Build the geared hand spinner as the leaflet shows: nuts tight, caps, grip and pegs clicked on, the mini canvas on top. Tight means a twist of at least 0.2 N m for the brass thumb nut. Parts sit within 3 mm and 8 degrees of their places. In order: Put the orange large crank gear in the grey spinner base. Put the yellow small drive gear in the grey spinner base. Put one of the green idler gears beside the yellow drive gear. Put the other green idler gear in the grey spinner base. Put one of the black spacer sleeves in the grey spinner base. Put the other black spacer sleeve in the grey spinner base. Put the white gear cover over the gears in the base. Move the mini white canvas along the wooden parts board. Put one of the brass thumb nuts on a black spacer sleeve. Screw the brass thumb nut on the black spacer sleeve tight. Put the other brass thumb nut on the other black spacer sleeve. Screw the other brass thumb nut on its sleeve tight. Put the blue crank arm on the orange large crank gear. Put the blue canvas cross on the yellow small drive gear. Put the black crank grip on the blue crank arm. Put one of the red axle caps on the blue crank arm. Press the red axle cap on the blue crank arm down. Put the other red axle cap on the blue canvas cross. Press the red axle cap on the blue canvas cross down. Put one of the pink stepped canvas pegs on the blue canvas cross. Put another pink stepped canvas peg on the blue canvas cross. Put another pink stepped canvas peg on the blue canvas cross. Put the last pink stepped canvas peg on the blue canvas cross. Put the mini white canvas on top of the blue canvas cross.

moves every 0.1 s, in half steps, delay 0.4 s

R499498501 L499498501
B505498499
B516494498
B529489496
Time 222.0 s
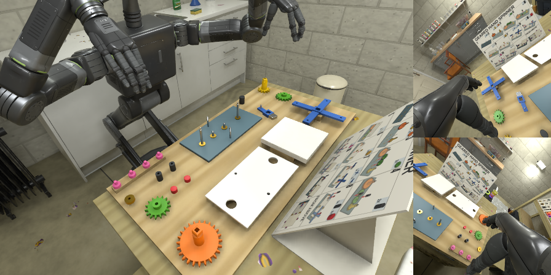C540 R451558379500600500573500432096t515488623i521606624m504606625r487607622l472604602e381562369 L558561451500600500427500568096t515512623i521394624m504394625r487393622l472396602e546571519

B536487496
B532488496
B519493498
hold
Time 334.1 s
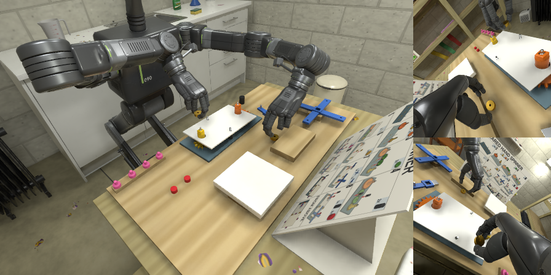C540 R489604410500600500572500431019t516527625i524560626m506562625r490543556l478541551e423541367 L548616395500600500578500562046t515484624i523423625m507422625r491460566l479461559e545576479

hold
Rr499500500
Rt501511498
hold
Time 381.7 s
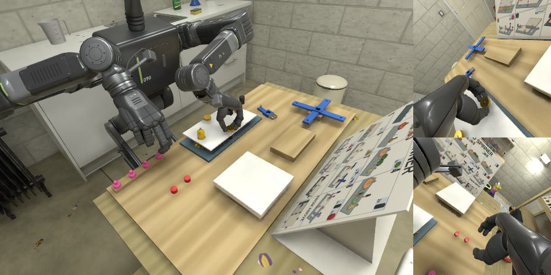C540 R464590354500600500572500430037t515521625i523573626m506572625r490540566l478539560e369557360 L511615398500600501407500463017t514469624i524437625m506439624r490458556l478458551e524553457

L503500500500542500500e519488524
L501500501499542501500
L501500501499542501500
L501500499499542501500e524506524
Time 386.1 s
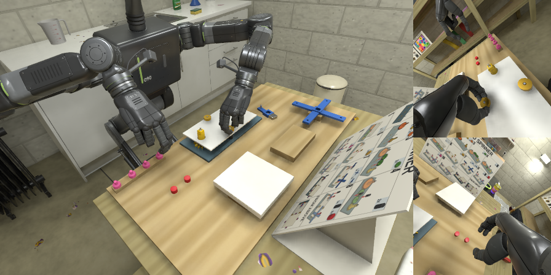C540 R464590354500600500572500430037t515521625i523573626m506572625r490540566l478539560e369558360 L512615397500600499559501581017t514470624i523437625m506439625r490457556l478458551e549565490

L497490503t500501500m501499500
L497488503501500499500t500501500i499498500m500498500
L497486503t501501500i500497500m500498500
Lt501505500i500494500m500494500r500501501l500501501
Lt501508500i501493500m500492500r500501502
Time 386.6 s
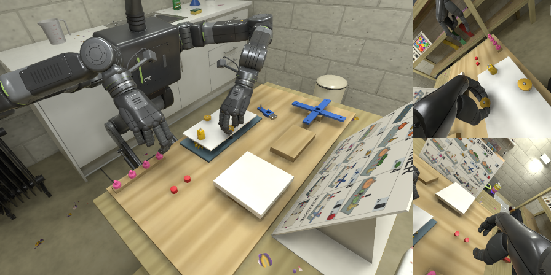C540 R464590354500600500572500430037t515521625i523573626m506572625r490540566l478539560e369558360 L512614397500600500559500581021t514472624i523436625m506437625r490457556l478458551e549565490

Lt501506500m500493500r500500505l501502505
Lr500501504l501501504
Lr500501507l501501506
hold
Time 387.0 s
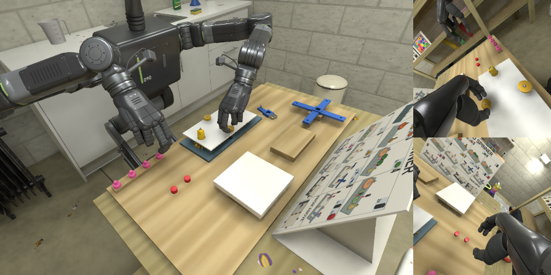C540 R463590354500600500572500430037t515521625i523573626m506572625r490540566l478539560e369557360 L511613397500600500559500581031t514477624i523430625m506431625r490458557l478459551e549564490

Lt500499500r500501504l500501503
L500498503499484501500e500480508
L500498503500454500500l500500501
L501498504500428500500e493432518
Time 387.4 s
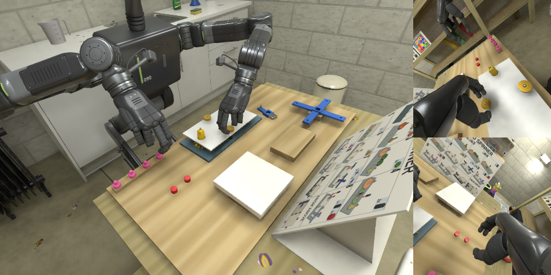C540 R464590354500600500572500430037t515521625i523573626m506572625r490540566l478539560e369557360 L511613397500600500559500581037t515480624i524427625m506428625r490459564l479461558e549564490

L499498504500416500500
L499500504499414501500e487452499
L497500503500414500500e493490484
L500500503500404500500e493520465
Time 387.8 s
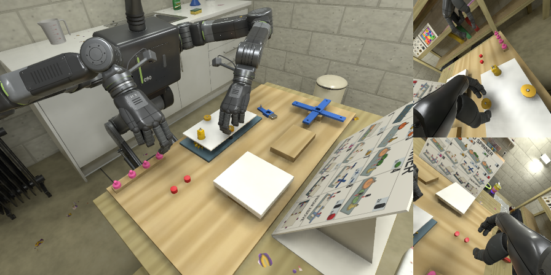C540 R464590354500600500572500430037t515521625i523573626m506572625r490540566l478539560e369557360 L512613397500600501537499593037t515479624i524427625m506428625r490460566l479461559e548557492

L501500501500392500500
L500498500499382499500
L499498501499378499500e448478410
L500498503501376499500
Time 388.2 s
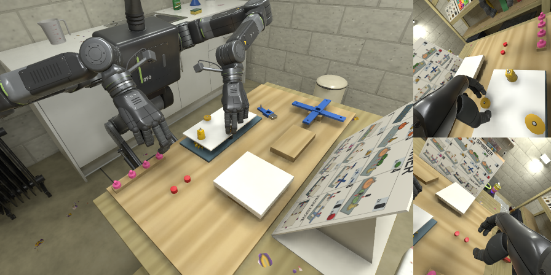C540 R463590354500600500572500430037t515521625i523573626m506572625r490540566l478539560e369558360 L512614398500600501482499598037t515479624i524427625m506427625r490460566l479461559e547553490

L500500503501376499500e430480406
L500500503501374499500
L499500504501374499500e426498416
L499502507501374501500
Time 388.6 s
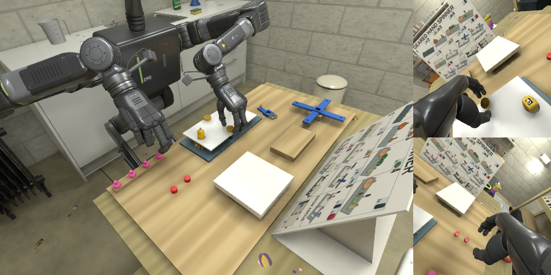C540 R463590354500600500572500430037t515521625i523573626m506572625r490540566l478539560e369558360 L512614398499600500418500558037t515479624i524427625m506427625r490460566l479461559e539551475

L500500506501374501500
L499500504501404501500
L499500504503448500500
hold
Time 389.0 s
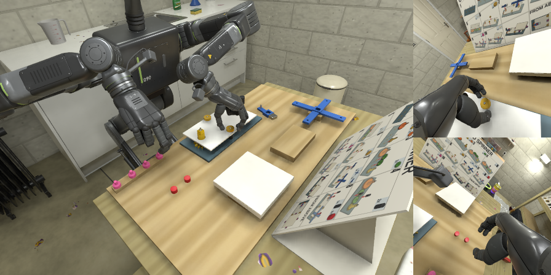C540 R463590354500600500572500430037t515521625i523573626m506572625r490540566l478539560e369558360 L512614398500600499402500480037t515479624i524427625m506427625r490460566l479461559e526550460

L499498504500498500500
hold
hold
L500498503500500500500
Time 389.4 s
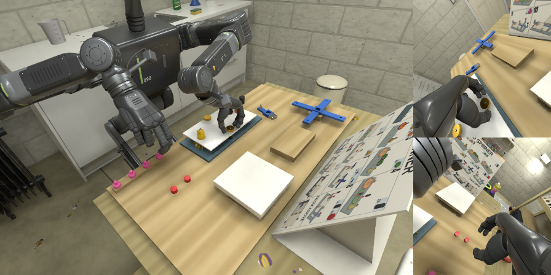C540 R464590354500600500572500430037t515521625i523573626m506572625r490540566l478539560e369558360 L512614398500600500419500441037t515479624i524427625m506427625r490460566l479461559e521555454

Lt500494500i500505500m500505500
Lt500489500i500511500m500511500
Lt500489500i500511500m500511500
Lt500496499i500501499m500501499
Lt501483494i499504498m499503497r500499498l500500498
Lt503469487i498512495m499510494r500500497
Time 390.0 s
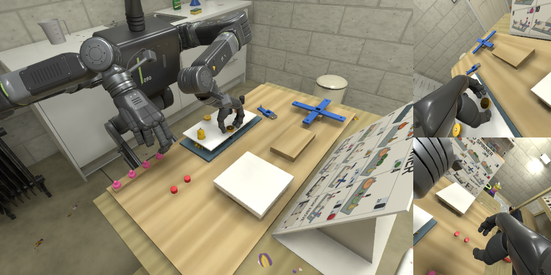C540 R464590354500600500572500430037t515521625i523573626m506572625r490540566l478539560e369558360 L512614398500600500420500441031t515476624i524430625m506430625r490460566l479461559e521555454

Lt504465483i497516494m499514493l501500497
Lt504467485m500512495r500500497
Lt504465484i497519494m500515494r500500497l501499498
Li498519493l500500498
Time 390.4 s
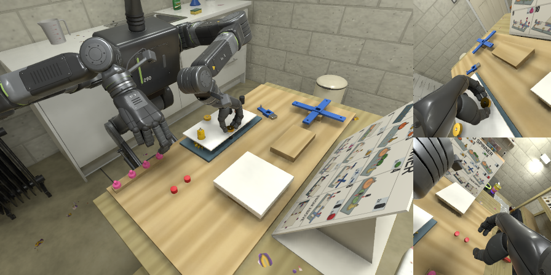C540 R463590354500600500572500430037t515521625i523573626m506572625r490540566l478539560e369558360 L511614398500600500419500441019t515470624i524435625m506437623r490460564l479461558e521555454

Lr500500497l500500498
Lt504464483l500500498
hold
L504498504500502500500i496517494r499499498l500499498
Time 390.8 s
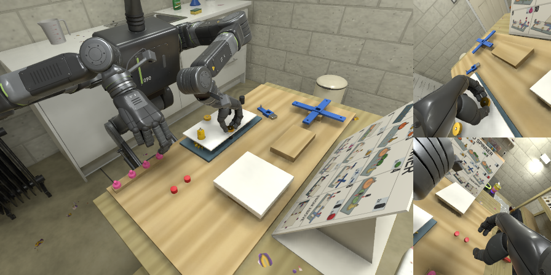C540 R463590354500600500572500430037t515521625i523573626m506572625r490540566l478539560e369557360 L511614398500600500419500441017t515469624i523436625m506438623r491460561l479460555e521555454

L504500504500516500500
L504500504500530500500
L504500504499540499500r500499499l500499499
L503502503499542499500
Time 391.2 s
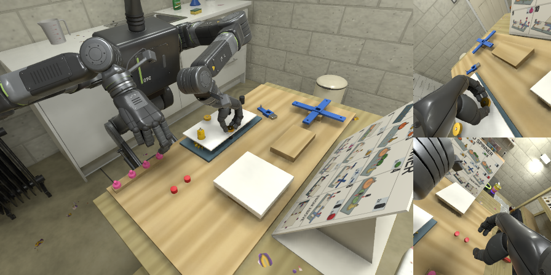C540 R464590354500600500572500430037t515521625i523573626m506572625r490540566l478539560e369557360 L511614398500600500419500441017t515469624i524437624m506439623r490460558l479460553e521555454

L503502503500542500500e513480518
L503502503500542500500t504465484m500513494r500498499e507468518
L503502503500542500500
L503502503499542501500
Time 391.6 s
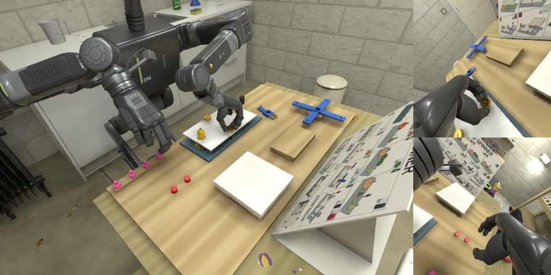C540 R463590354500600500572500430037t515521625i523573626m506572625r490540566l478539560e369557360 L511614398500600500408500460017t515470624i523436625m506439623r490459557l478459551e524553456

L503502503499542501500
L503502503499542501500
L501502501500542500500
L501502501500542500500
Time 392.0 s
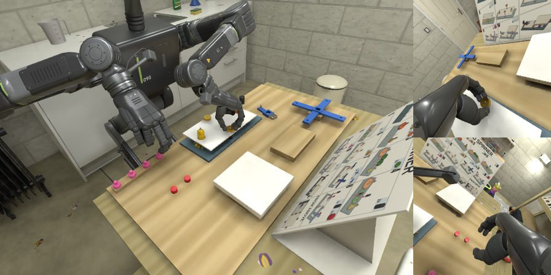C540 R463590354500600500572500430037t515521625i523573626m506572625r490540566l478539560e369557360 L512614398500600500401500486017t515470624i523436625m506439623r490457556l478459551e526549460

L501502501500542500500
L501502501499542501500
L501502501499542501500
L501502501499542501500
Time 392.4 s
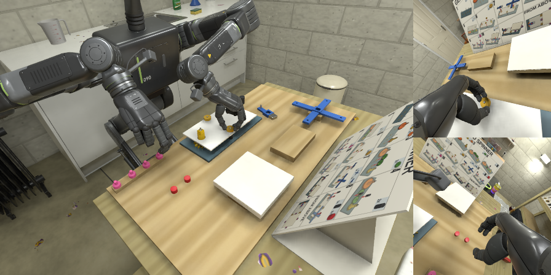C540 R464590354500600500572500430037t515521625i523573626m506572625r490540566l478539560e369557360 L512614398500600500401500513017t515470624i523436625m506439623r490457556l478459551e530548465

L501502501500542500500
L501502501500542500500
L500502500500542500500t502465484
L500502500499542501500
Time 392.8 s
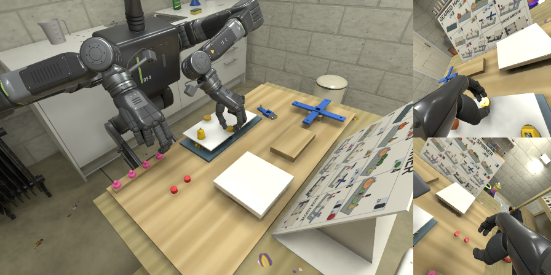C540 R464590354500600500572500430037t515521625i523573626m506572625r490540566l478539560e369557360 L512614398500600500408500539017t516470624i523436625m506439623r490457556l478459551e534548470

L499502501499544501500
L499502501499544501500
L499502501500544500500
L499502501500542500500e519504532
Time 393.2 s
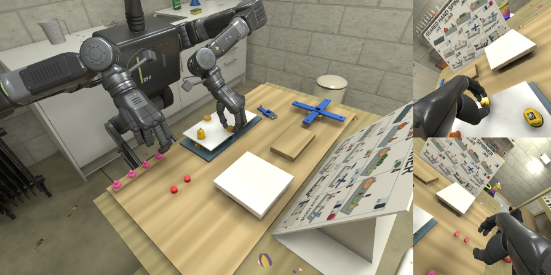C540 R464590354500600500572500430037t515521625i523573626m506572625r490540566l478539560e369557360 L512614398500600500421500561017t515470624i523436625m506439623r490457556l478459551e538549476

L499502501499542501500
L499502501499542501500
L499502501499544501500
L497502500500544500500
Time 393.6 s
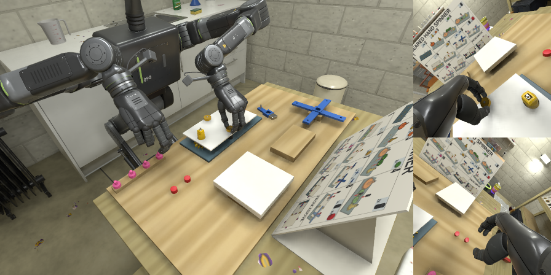C540 R464590354500600500572500430037t515521625i523573626m506572625r490540566l478539560e369557360 L512614398501600500441500580017t516469624i523436625m506439623r490457556l478459551e542550482

L497502500501544501500t500466484i498518493
L497502500501540501500
L497502500499532501500t498467484
L496502501499524501500
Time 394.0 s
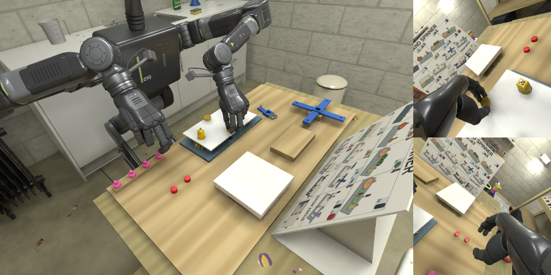C540 R464590354500600500572500430037t515521625i523573626m506572625r490540566l478539560e369557360 L512614398501600500464501593017t518469624i523436625m505439623r490457556l478459551e545552487

L496502501499518501500e503504506
L496502501501516501500
L499498501500500500500t497466485
hold
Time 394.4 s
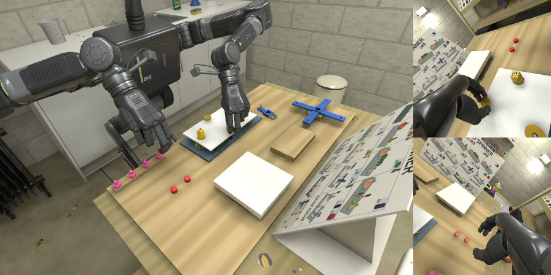C540 R464590354500600500572500430037t515521625i523573626m506572625r490540566l478539560e369557360 L512614398501600500484500599017t518469624i524436625m505439623r490457556l478459551e547554491

hold
Lt496466485
hold
Lt495467485
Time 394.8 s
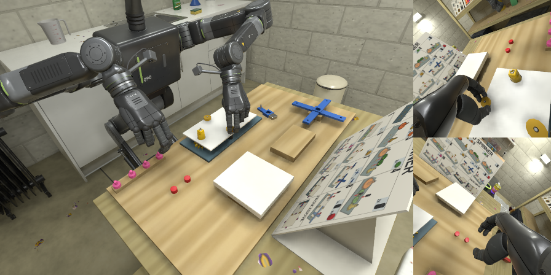C540 R464590354500600500572500430037t515521625i523573626m506572625r490540566l478539560e369557360 L512614398501600500486500599017t518469624i524436625m505439623r490457556l478459551e547553491

L499500501500510500500
L499502501500522500500t495468485i498517494m500512494
L500502503499532501500
L500502503499536501500
L500502503500528500500
L500502503500516500500
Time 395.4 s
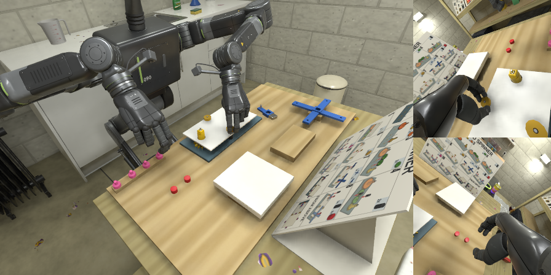C540 R464590354500600500572500430037t515521625i523573626m506572625r490540566l478539560e369557360 L512614398501600500491500600017t517469624i524436625m505439623r490457556l478459551e547554491

hold
hold
L499500501t498473489i497515495
Lt496487496i498507498m501505498
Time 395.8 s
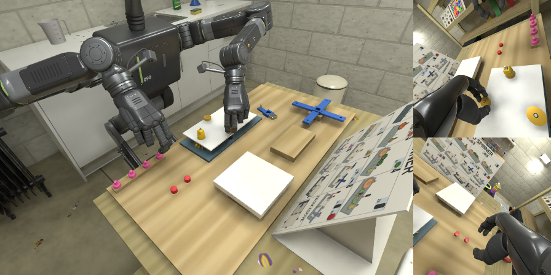C540 R464590354500600500572500430037t515521625i523573626m506572625r490540566l478539560e369557360 L512615398501600499507501600016t518469624i525436625m505439623r490457556l478459551e548556493

L499496501t499500500i500499500m500499500
L500494503t499501500
L500490503t499501500i500499500m500498500
L500486503t499501500i500498500m500497500
Lt499503500i500497500m500496500
Lt498509500i500493500m500491501r500502504l500501501
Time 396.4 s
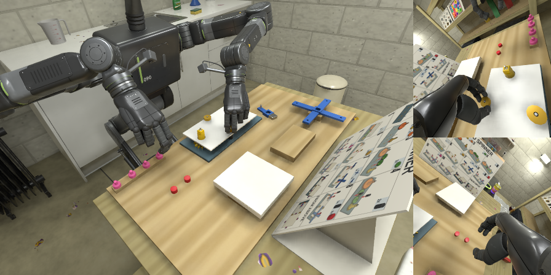C540 R464590354500600500572500430037t515521625i523573626m506572625r490540566l478539560e369557360 L512614398501600499508501600019t519470624i525434625m505438624r490457556l478459551e548556493

L500498503t498508500i499495500m501493501r500501503l501502505
Lt498505500m501495501r500502507l500501504
Lm501498501r500500504l500501503
Lr500500504l500500502
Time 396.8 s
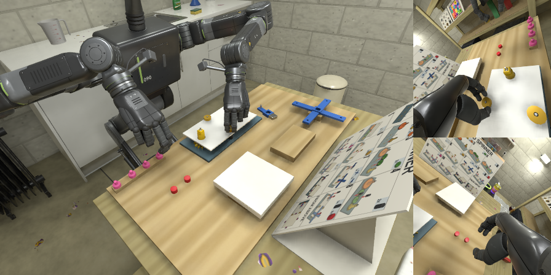C540 R463590354500600500572500430037t515521625i523573626m506572625r490540566l478539560e369557360 L512613398501600499508501600025t517473624i525431625m505434624r490457556l478459551e548555493

Lr500500502
L501486504500494500500r500500502l500500502
L506464508500484500500
L519450518500464500500r500501501l500500502
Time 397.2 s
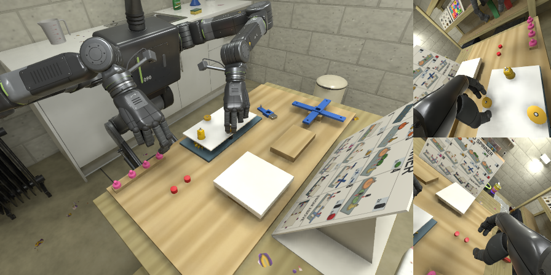C540 R464590354500600500572500430037t515521625i523573626m506572625r490540566l478539560e369557360 L512613398500600499508501600037t515480624i524427625m506427625r490459563l478461556e548555493

L538454535500440500500r500501501e496454530
L553470549500420500500r500501501l501500501
L558484552500412500500
L555496549500410500500
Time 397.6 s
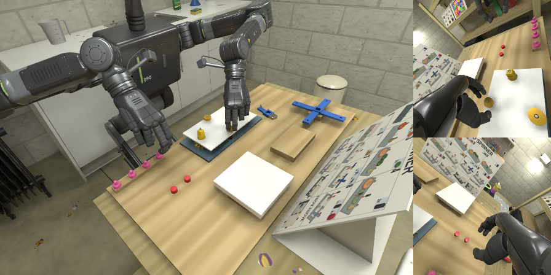C540 R464590354500600500572500430037t515521625i523573626m506572625r490540566l478539560e369557360 L514608399500600499498501600037t515480624i524427625m506427625r490459565l478461558e548552495

L553502546501410501500e490476496
L551504545501410501500
L550504543501410499500
L548506545501410499500
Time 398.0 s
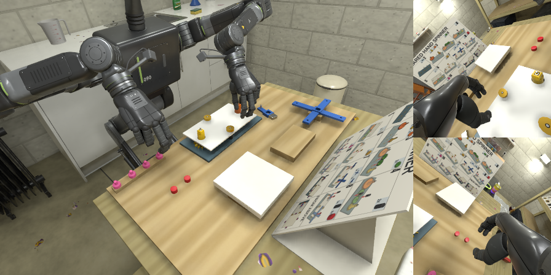C540 R464590354500600500572500430037t515521625i523573626m506572625r490540566l478539560e369557360 L524604408500600499447501585037t515480624i524427625m506427625r490460566l479461559e547546500

L548508545503410500500e490492473
L550510546501410501500e490496473
L553510546501410501500e493498479
L557516551503410500500
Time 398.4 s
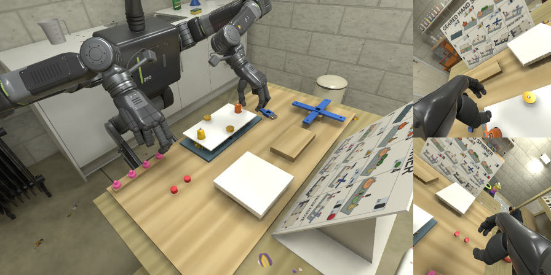C540 R464590354500600500572500430037t515521625i523573626m506572625r490540566l478539560e369557360 L533605416500600499409501542037t515480624i524427625m506427625r490460566l479461559e545543497

L560520553503412500500e498506487
L551530548503428500500e497502489
L536536535500452500500e499502493
L517532520500476500500
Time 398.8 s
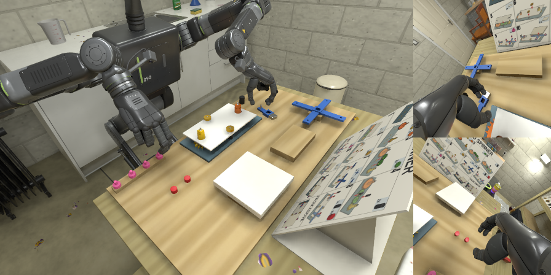C540 R464590354500600500572500430037t515521625i523573626m506572625r490540566l478539560e369557360 L543607424500600499401499484037t515480624i524427625m506427625r490460566l479461559e544543494

L507520510500490500500
hold
hold
hold
